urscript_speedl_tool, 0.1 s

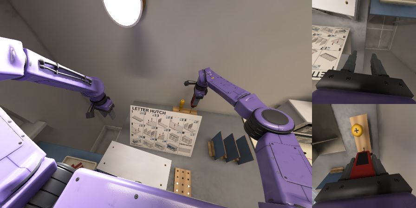R 272 548 485, -1 100 0, 18 0 98, 46. L -266 496 329, 0 100 0, -96 0 29, 43. Base. Head 12 50. Camera 753, 0 77 64, 100 0 0

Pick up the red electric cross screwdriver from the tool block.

speedl(in_tool([-0.015, -0.017, -0.137, 0.00, 0.00, 0.00]), a=5) # right
rq_move(157) # right
speedl(in_tool([0.000, 0.000, 0.000, 0.00, 0.00, 0.00]), a=5) # left
rq_move(139) # left
set_base([0.000, 0.000, 0.00])
set_head([0.00, 0.00])
